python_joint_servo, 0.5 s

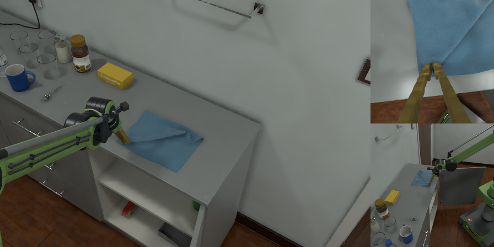R joints 30 18 124 -4 68 13, 669 -385 824, 28 -25 -93, -67 -75 0, 2. Torso joints 25. Camera -288 -367 1893, 67 -18 -72, -22 -97 3
arm.servo_j([0.526, 0.318, 2.166, -0.078, 1.179, 0.219])
arm.gripper.move(0.002)
torso.move(0.025)

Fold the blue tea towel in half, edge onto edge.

arm.servo_j([0.523, 0.314, 2.170, -0.083, 1.183, 0.231])
arm.gripper.move(0.030)
